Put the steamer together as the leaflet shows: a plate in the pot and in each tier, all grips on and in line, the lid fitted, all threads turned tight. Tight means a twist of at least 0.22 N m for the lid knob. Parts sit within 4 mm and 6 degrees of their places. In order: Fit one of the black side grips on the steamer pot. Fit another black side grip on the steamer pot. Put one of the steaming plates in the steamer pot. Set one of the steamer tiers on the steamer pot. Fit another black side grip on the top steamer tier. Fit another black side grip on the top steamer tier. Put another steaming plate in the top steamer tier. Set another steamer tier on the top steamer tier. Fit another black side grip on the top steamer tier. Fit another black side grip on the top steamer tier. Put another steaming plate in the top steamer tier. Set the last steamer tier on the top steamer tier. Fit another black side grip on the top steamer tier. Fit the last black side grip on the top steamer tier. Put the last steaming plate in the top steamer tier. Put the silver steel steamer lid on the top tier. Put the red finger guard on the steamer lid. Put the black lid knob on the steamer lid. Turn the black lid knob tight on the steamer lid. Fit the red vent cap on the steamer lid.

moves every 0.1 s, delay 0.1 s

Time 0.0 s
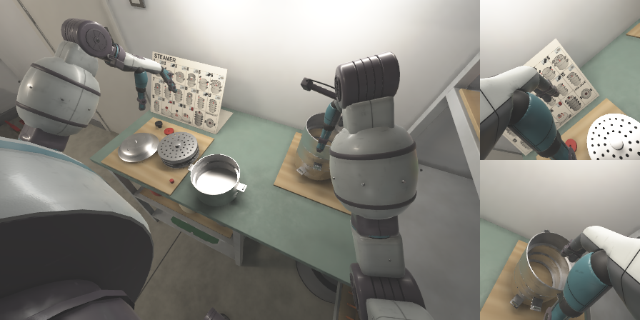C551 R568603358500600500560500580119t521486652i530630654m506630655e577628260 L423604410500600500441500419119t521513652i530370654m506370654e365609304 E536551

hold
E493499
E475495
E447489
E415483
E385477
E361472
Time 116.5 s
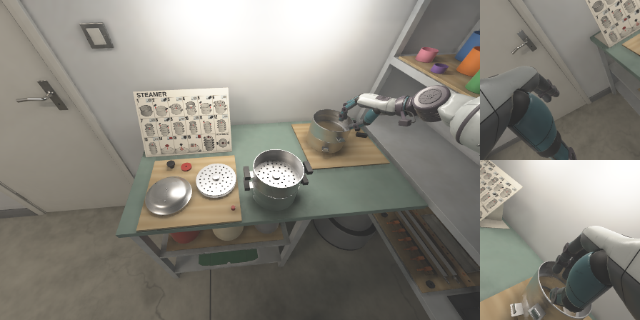C547 R616619417476592531446461574026t521535653i534581654m509581654e661558275 L321606307500600500514500401119t521514652i530370654m506370654e338561168 E492547

R521514514504499502500
R509512505
hold
R499499500
hold
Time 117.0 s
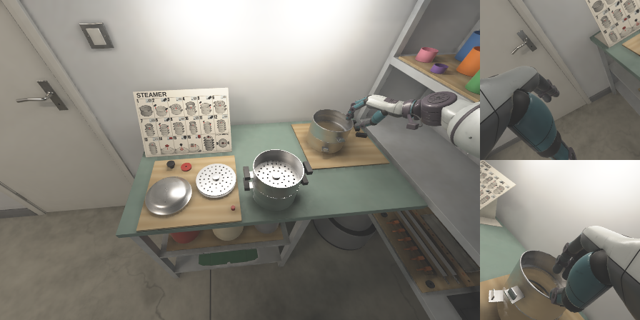C547 R624623422473590535445456571026t521535653i534581654m509581654e659562278 L321606307500600500514500401119t521514652i530370654m506370654e338561168 E492547

hold
hold
R500509499
R500517498
R500524498
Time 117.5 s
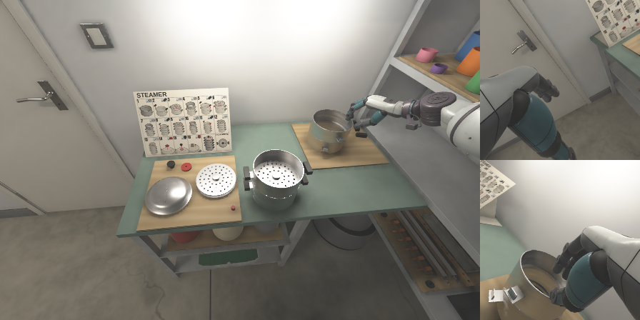C547 R624626422473590535445456571026t521535653i534581654m509581654e659564278 L321606307500600500514500401119t521514652i530370654m506370654e338561168 E492547

R501523499
R500523500e496516501
R499522500e495518501
R499522500e495518501
R501517500e496513501
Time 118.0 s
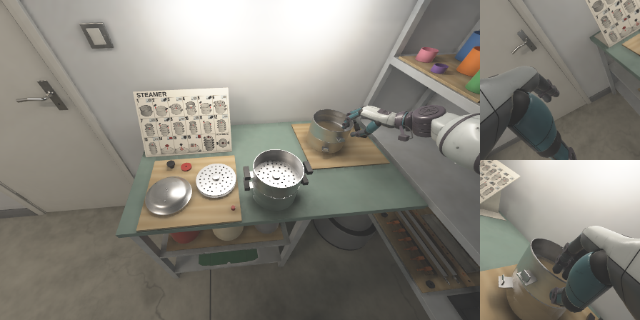C547 R624637421473590535445456571026t521535653i534581654m509581654e657571278 L321606306500600500514500401119t521514652i530370654m506370654e338561168 E492547

R500512499e497508501
hold
hold
Rt500501500i500499500m500498500
Rt500504500i500496500m500495500
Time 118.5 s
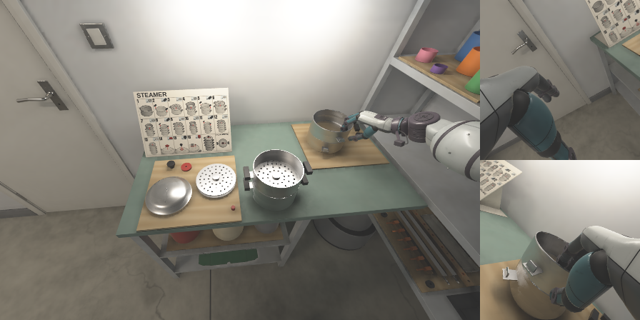C547 R624641421473590535445456571025t521535653i534581654m509581654e656574279 L321606307500600500514500401119t521514652i530370654m506370654e338561168 E492547

Rt500504500i500496500m500495500
Rt500504500i500495500m500495500
Rt500504500i500495500m500495500
R500500500t500504500i500495500m500495500
Rt500504500i500495500m500495500
